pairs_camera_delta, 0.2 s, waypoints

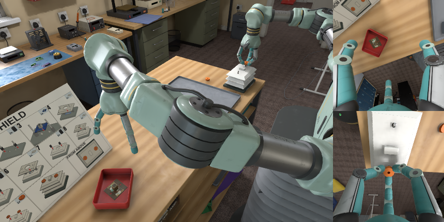R 427 -261 1157, 5 78 63, -43 -55 71, 20, tips 0 -18 146, 16 9 147, -15 9 146. L -123 56 635, 5 78 62, 54 -54 64, 142, tips 0 82 147, 71 -41 147, -71 -41 147. Base. Camera 655, -5 -78 -62

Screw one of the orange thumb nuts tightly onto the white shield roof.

R: position x=+1 y=-1 z=+2 grip=-15 thumb thumb_x=+0 thumb_y=+8 thumb_z=-3 index index_x=-11 index_y=-7 index_z=-5 middle middle_x=+10 middle_y=-4 middle_z=-5 | L: position x=+0 y=+0 z=+0 rotation rx=+0.1 ry=+0.0 rz=+0.0 | base forward=+0 left=+0 turn_left=+0.0
